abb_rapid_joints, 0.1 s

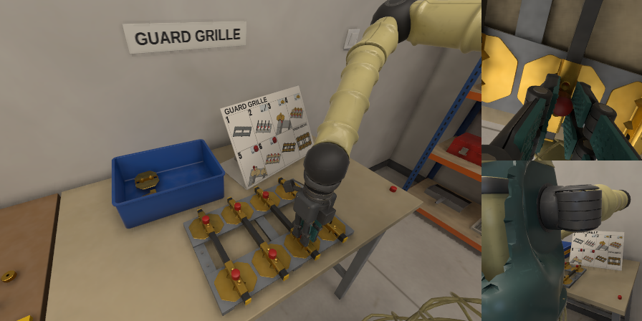R joints 92 12 59 121 75 63 -60, 457 107 59, 0 0 -100, -12 -99 0, 16. Torso joints 750. Base. Camera 275 468 555, 64 -50 -58, -60 -80 1
MoveAbsJ [92.4,11.5,58.5,121.1,74.9,62.6,-60.3], vmax, fine, tool0;
g_MoveTo 16.3;
Set_torso [749.7];
Set_base [0.0,0.0,0.0];

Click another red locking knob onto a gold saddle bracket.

MoveAbsJ [91.9,11.4,58.5,120.9,74.4,62.7,-60.2], vmax, fine, tool0;
g_MoveTo 0.5;
Set_torso [750.7];
